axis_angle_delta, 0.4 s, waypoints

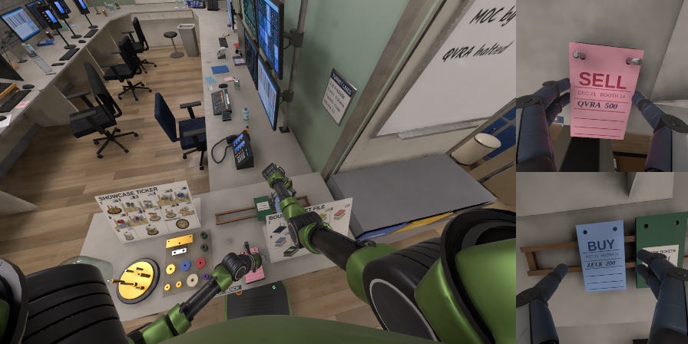R 549 -195 83, -23 -3 -97, -11 99 0, 98, tips 0 -58 145, 12 57 147, -12 57 147. L 244 11 44, 12 3 -99, 17 -98 -1, 82, tips 0 50 145, 12 -49 146, -12 -49 147. Base. Camera 106 -6 989, 58 -5 -81, -9 -100 0

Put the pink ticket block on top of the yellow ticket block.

right position: -0.4 -0.1 -4.0; rotation: 0.05 0.70 0.71 0.7; gripper: 9.8; thumb: 0.0 0.0 0.0; index: 0.0 0.1 0.0; middle: 0.0 0.1 0.0
left position: 0.0 0.0 0.1; rotation: 0.88 0.45 0.17 0.1; gripper: 8.3; thumb: 0.0 0.2 0.0; index: 0.0 -0.2 0.0; middle: 0.0 -0.2 0.0
base: 0.0 0.0 0.0
